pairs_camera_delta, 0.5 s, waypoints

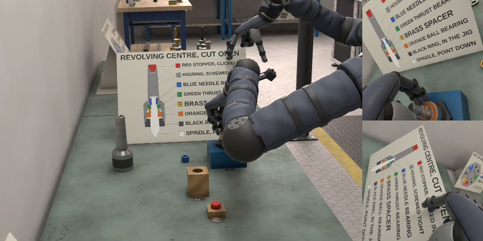R 206 -199 1764, 3 95 31, -87 -13 47, 96, tips 15 -12 123, 24 105 124, 6 106 125, -10 40 66, -22 39 60. L 125 32 1583, 3 95 32, 55 25 -80, 39, tips 15 -17 125, 24 -71 126, 6 -70 125, -10 -43 56, -22 -42 51. Base. Camera 609, -3 -95 -31

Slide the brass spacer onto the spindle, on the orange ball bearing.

R: position x=+0 y=+0 z=+0 thumb thumb_x=+0 thumb_y=+0 thumb_z=+0 index index_x=+0 index_y=+0 index_z=+0 middle middle_x=+0 middle_y=+0 middle_z=+0 ring ring_x=+0 ring_y=+0 ring_z=+0 little little_x=+0 little_y=+0 little_z=+1 | L: position x=-9 y=-71 z=-31 rotation rx=+0.1 ry=-1.0 rz=-0.3 grip=+16 thumb thumb_x=+0 thumb_y=+5 thumb_z=+0 index index_x=+0 index_y=-11 index_z=+0 middle middle_x=+0 middle_y=-11 middle_z=+0 ring ring_x=+0 ring_y=+2 ring_z=+7 little little_x=+1 little_y=+2 little_z=+7 | base forward=+0 left=+0 turn_left=+0.0
